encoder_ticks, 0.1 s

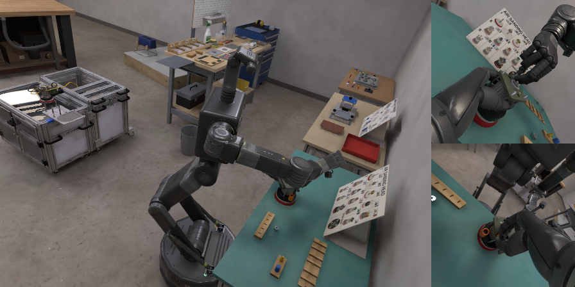R joints 83 5 -94 56 -61 100 63, 432 -3 946, 0 -1 -100, -98 18 0, 14, tips 15 32 124, 24 61 125, 6 61 125, -10 43 56, -22 42 51. L joints -16 10 -19 110 69 -14 22, 388 16 896, 33 -94 -9, -94 -33 1, 52, tips 19 -19 127, 25 -87 127, 2 -86 130, -13 -118 118, -30 -109 99. Torso joints 346. Base. Camera 105 -1127 1840, -9 82 -56, 97 21 14
2997,2102,977,2690,1357,3186,2765,14,15,32,124,24,61,125,6,61,125,-10,43,56,-22,42,51,1872,2159,1834,3301,2828,1888,2299,52,19,-19,127,25,-87,127,2,-86,130,-13,-118,118,-30,-109,99,346,0,0,2048

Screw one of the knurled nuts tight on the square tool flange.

2997,2105,979,2693,1357,3182,2764,0,16,38,122,23,58,124,6,58,124,-10,43,55,-21,41,51,1872,2159,1833,3301,2827,1888,2298,38,20,-50,121,24,-72,128,3,-74,129,-14,-117,118,-31,-110,98,346,0,0,2048
